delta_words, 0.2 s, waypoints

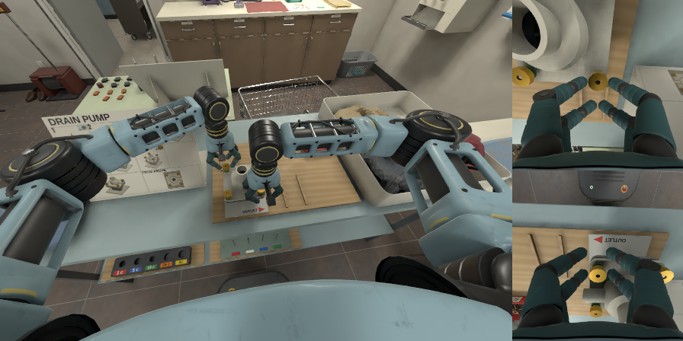R 19 466 243, 0 100 0, -98 0 -20, 25, tips 19 -22 131, 19 19 130, -19 23 131, -19 -23 131. L -107 464 368, 0 100 0, -98 0 -20, 28, tips 18 22 130, 19 -22 131, -19 -9 127, -19 9 126. Base. Head -9 54. Camera 585, 0 82 58, 100 0 0

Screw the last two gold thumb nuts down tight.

R right 10 up 1 away 6 ccw 35 open 8t500498500i500506501m500503500r500496500 L left 9 down 1 near 6 ccw 35 open 8t500505501i500496500m500486504r500514504
